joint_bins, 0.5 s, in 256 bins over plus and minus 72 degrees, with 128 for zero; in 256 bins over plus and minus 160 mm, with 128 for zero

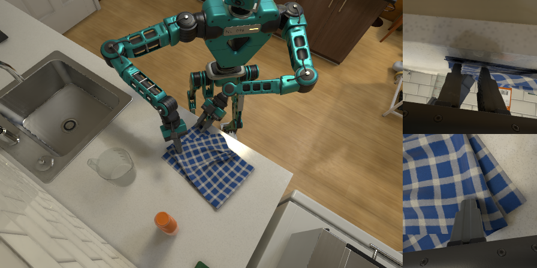R joints 79 77 -90 115 68 -57 -148, 470 -328 22, 46 10 -88, 21 -98 0, 0. L joints 81 -2 -106 101 -156 49 -104, 387 -222 22, 45 -67 -58, 83 56 0, 26. Torso joints 212. Camera 865 -345 933, -44 12 -89, 19 98 4

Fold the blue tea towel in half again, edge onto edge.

128 127 128 126 129 128 126 1 128 128 128 128 128 128 128 70 128
